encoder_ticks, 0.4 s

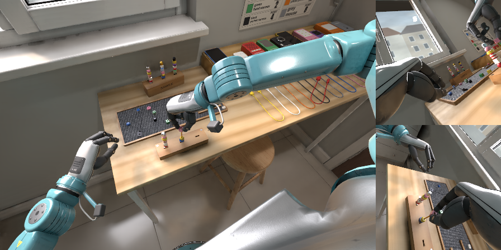R joints 94 63 -100 131 51 -50 44, 446 -171 101, 1 1 -100, 79 61 1, 1, tips 15 35 124, 16 58 126, 7 45 63. L joints 22 29 -43 102 -41 1 81, 519 21 55, 50 -64 -59, -54 30 -79, 2, tips 15 -38 124, 21 -55 125, 4 -56 125. Torso joints 228. Base. Camera 166 -36 523, 52 -29 -80, -49 -87 0
3115,2762,914,3544,2628,1480,2546,1,15,35,124,16,58,126,7,45,63,2303,2374,1560,3205,1581,2058,2967,2,15,-38,124,21,-55,125,4,-56,125,228,0,0,2048

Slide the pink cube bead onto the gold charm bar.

3115,2762,914,3544,2628,1480,2546,6,15,32,124,15,62,126,7,45,63,2303,2375,1560,3205,1581,2058,2967,2,15,-38,124,21,-56,125,4,-56,125,228,0,0,2048
